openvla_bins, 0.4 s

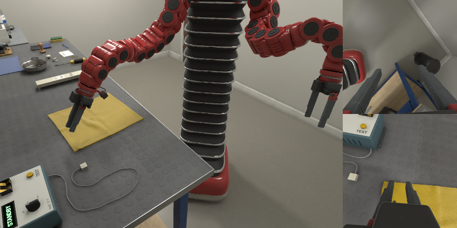R -378 47 819, -44 88 15, -66 -44 61, 24. L 509 16 773, -10 92 38, -8 37 -92, 80. Camera 1496, 0 -81 -58

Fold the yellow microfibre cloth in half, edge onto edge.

136 132 121 128 128 128 78 128 128 128 128 128 128 255
